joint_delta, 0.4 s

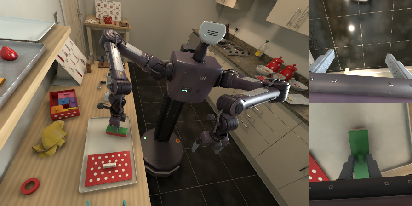R joints 9 116 -21 124 -67 15 36, 332 -426 58, 0 0 -100, -100 9 0, 26. L joints 115 14 -104 88 -84 24 163, 487 27 144, 0 0 -100, 0 100 0, 110. Torso joints 700. Base. Camera 855 -338 739, -74 13 -66, 2 99 17

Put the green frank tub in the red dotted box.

R497499503498499501499474 L500500500500500500500500 B500500500
